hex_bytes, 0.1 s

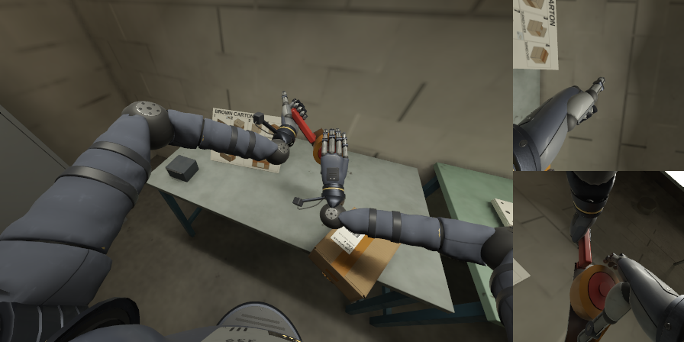R 244 396 458, 30 21 93, -18 -95 27, 96, tips 16 -30 112, 21 124 112, 4 124 113, -13 125 110, -29 120 89. L 164 247 553, 72 -56 42, 21 -40 -89, 0, tips 64 -95 80, 22 -48 71, 5 -49 72, -12 -46 70, -29 -47 70. Base. Head 9 47. Camera 1514, 0 73 68, 100 0 0

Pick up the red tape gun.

800800800800800800000800800800800800800800800800800800800800800800800800800800800800FFF800800800800800800800800800800800800800800800800800800800800
